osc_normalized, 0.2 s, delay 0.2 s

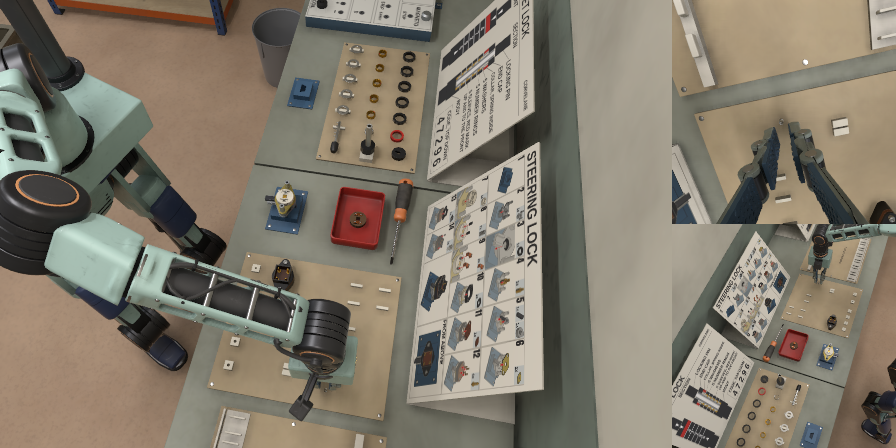R 647 -81 852, 0 0 -100, -92 -39 0, 15. Base. Camera 762 -244 1768, -24 42 -87, 87 50 0

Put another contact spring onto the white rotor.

[0.004, -0.007, -0.052, 0.000, 0.000, 0.000, 0.78, 0.000, 0.000, 0.000]
